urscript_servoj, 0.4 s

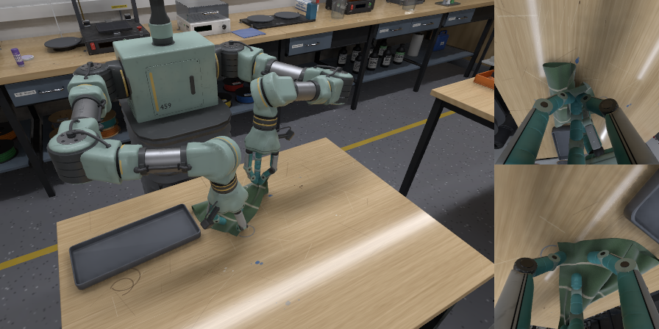R joints 90 17 -92 86 -110 98 34, 503 -4 18, -12 17 -98, -99 -9 10, 37, tips 0 -26 147, 23 14 147, -23 13 147. L joints 86 35 -75 119 -130 113 80, 449 98 77, 12 -17 -98, 83 56 0, 0, tips 0 7 148, 8 -6 148, -5 -4 148. Torso joints 285. Base. Camera 1013 -231 628, -70 37 -61, 47 88 0
servoj([1.5727, 0.2944, -1.5980, 1.4989, -1.9163, 1.7061, 0.5855]) # right
rq_move(188) # right
set_thumb([0.000, -0.026, 0.147]) # right
set_index([0.023, 0.014, 0.147]) # right
set_middle([-0.023, 0.013, 0.147]) # right
servoj([1.5050, 0.6103, -1.3039, 2.0697, -2.2613, 1.9780, 1.3921]) # left
rq_move(255) # left
set_thumb([0.000, 0.007, 0.148]) # left
set_index([0.008, -0.006, 0.148]) # left
set_middle([-0.005, -0.004, 0.148]) # left
set_torso([0.285])
set_base([0.000, 0.000, 0.0000])

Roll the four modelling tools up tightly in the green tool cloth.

servoj([1.5742, 0.3130, -1.5945, 1.5360, -1.9161, 1.7071, 0.6047]) # right
rq_move(186) # right
set_thumb([0.000, -0.027, 0.147]) # right
servoj([1.5054, 0.6105, -1.3036, 2.0712, -2.2613, 1.9785, 1.3932]) # left
set_thumb([0.000, 0.001, 0.145]) # left
set_index([0.001, 0.000, 0.144]) # left
set_middle([0.000, 0.001, 0.144]) # left
set_base([0.000, 0.000, -0.0002])
